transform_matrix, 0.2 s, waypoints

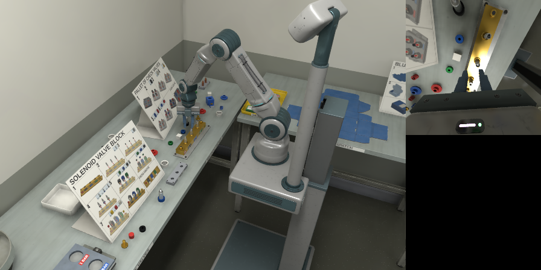R 502 -78 106, -1 2 -100, -92 -39 0, 25. Base. Camera -176 1230 1148, 33 -73 -60, -91 -42 1
matrix: 0.389 -0.921 -0.009 0.502 -0.921 -0.389 0.021 -0.078 -0.023 0.000 -1.000 0.106; gripper: 0.025
base: 0.000 0.000 0.000

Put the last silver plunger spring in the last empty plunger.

matrix: 0.436 -0.900 -0.029 0.524 -0.897 -0.437 0.063 -0.036 -0.070 -0.001 -0.998 0.139
